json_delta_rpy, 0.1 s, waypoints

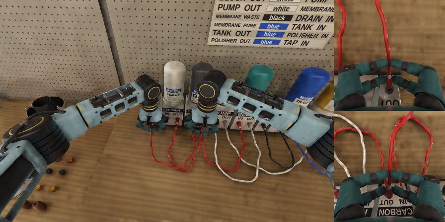R 502 -128 89, 3 0 -100, 15 99 0, 2, tips 19 -9 109, 19 10 109, -19 13 109, -19 -13 109. L 547 60 46, 3 0 -100, 11 99 0, 2, tips 19 8 109, 19 -10 109, -19 -13 108, -19 13 108. Base. Head 0 45. Camera 136 -1 567, 71 0 -71, 0 -100 0

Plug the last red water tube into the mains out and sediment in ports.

{"right": {"position": {"x": 0.2, "y": 0.3, "z": 0.3}, "rotation": {"roll": 0.0, "pitch": -0.1, "yaw": -0.9}, "grip": 0.00, "thumb": {"thumb_x": 0.0, "thumb_y": 2.5, "thumb_z": -1.6}, "index": {"index_x": 0.0, "index_y": -4.6, "index_z": -2.4}, "middle": {"middle_x": 0.0, "middle_y": -2.3, "middle_z": -1.8}, "ring": {"ring_x": 0.0, "ring_y": 2.4, "ring_z": -1.9}}, "left": {"position": {"x": 5.2, "y": 0.6, "z": -1.7}, "grip": 0.00, "thumb": {"thumb_x": 0.0, "thumb_y": -3.4, "thumb_z": -1.6}, "index": {"index_x": 0.0, "index_y": 4.6, "index_z": -2.7}, "middle": {"middle_x": 0.0, "middle_y": 3.3, "middle_z": -1.9}, "ring": {"ring_x": 0.0, "ring_y": -3.4, "ring_z": -2.0}}, "base": {"forward": 0.3, "left": -0.5, "turn_left": 0.0}, "head": {"pan": 0.1, "tilt": -0.1}}
